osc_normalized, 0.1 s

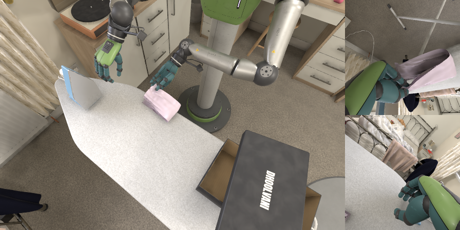R 627 -221 1041, 13 -1 -99, 99 -11 13, 26, tips 15 26 124, 21 67 125, 4 67 125, -13 68 122, -28 70 110. L 536 -94 932, 99 -11 2, 2 33 95, 0, tips 14 -39 125, 22 -50 126, 4 -49 125, -13 -47 122, -27 -49 109. Camera 900 217 1588, -39 -25 -89, -51 86 -2

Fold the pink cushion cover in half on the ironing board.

[0.000, 0.000, 0.000, 0.000, 0.000, 0.000, 0.46, 0.000, 0.000, 0.000, 0.000, 0.000, 0.000, 0.000, 0.000, 0.000, 0.000, 0.000, 0.000, 0.000, 0.000, 0.000, 0.000, 0.000, 0.000, 0.000, 0.000, 0.000, 0.99, 0.000, 0.000, 0.000, 0.000, 0.000, 0.000, 0.000, 0.000, 0.000, 0.000, 0.000, 0.000, 0.000, 0.000, 0.000]
